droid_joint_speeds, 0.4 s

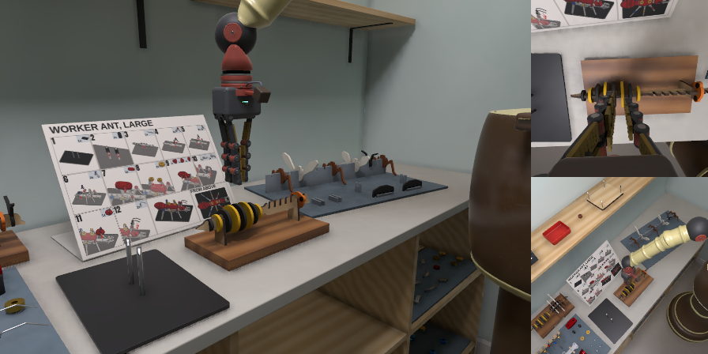R joints -64 34 34 67 0 44 43, 328 607 163, 0 0 -100, 35 -94 0, 14. Torso joints 352. Base. Camera -431 849 338, 90 -36 -23, -37 -93 0

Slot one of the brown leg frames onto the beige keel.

[0.31, -0.08, 0.02, 0.08, 0.00, -0.03, -0.25, 0.85, 0.000, 0.000, 0.000, 0.000]
